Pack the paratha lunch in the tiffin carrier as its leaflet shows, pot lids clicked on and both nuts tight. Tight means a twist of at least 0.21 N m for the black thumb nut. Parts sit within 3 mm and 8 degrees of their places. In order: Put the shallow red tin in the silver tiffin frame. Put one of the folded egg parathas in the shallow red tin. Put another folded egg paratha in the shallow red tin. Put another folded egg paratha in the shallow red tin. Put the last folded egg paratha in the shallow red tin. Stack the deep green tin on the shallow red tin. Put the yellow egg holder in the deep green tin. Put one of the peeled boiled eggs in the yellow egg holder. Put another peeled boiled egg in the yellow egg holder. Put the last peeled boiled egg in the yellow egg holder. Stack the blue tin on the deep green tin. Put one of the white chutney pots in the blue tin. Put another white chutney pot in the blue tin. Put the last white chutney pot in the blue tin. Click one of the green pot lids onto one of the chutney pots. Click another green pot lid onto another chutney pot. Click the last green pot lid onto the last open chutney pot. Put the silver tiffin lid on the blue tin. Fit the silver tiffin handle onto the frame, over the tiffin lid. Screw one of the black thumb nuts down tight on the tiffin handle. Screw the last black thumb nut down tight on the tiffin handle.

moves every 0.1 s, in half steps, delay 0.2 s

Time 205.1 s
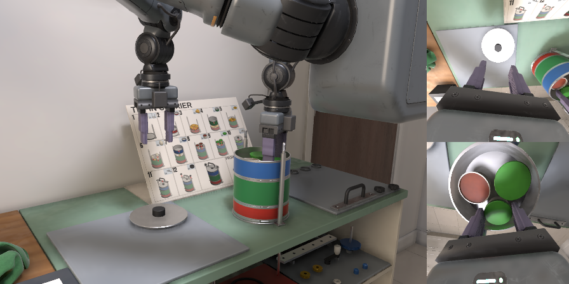C513 R540569481500600500553500585059e576468538 L467552472500600500593500538050e447462405

hold
R502506502
R502500502
R502496502
R500490500
R498488498
R500490498
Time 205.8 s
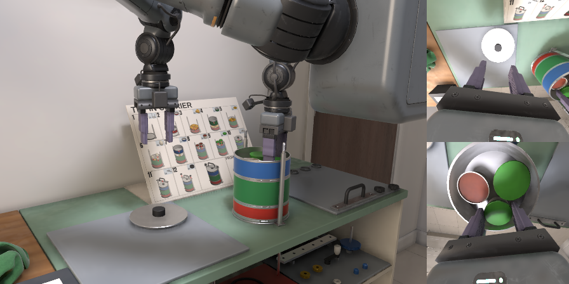C513 R540568481500600500553500585059e576467538 L467552472500600500593500538050e447462405

R500494500
hold
hold
hold
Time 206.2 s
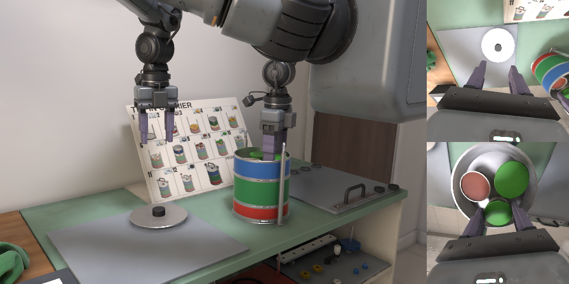C513 R540566481500600500553500585059e576466537 L467552472500600500593500538050e447462405

R502504500
R502506500
R500506500
R500506500
R500506500
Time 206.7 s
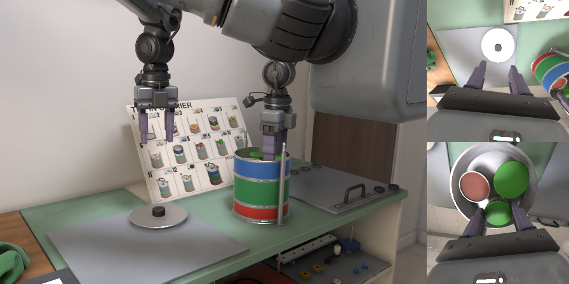C513 R540567481500600500553500585059e576467538 L467552472500600500593500538050e447462405

R500504500
R500502500
hold
hold
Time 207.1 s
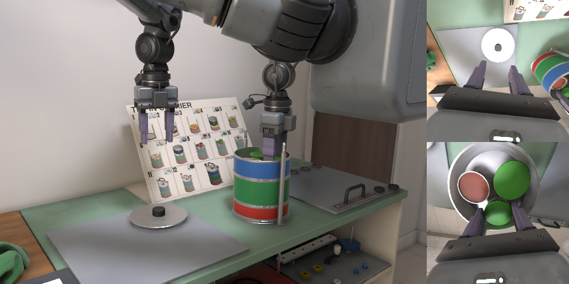C513 R540569481500600500553500585059e576468538 L467552472500600500593500538050e447462405

R500500500500500500514
R500500500500500500506
hold
hold
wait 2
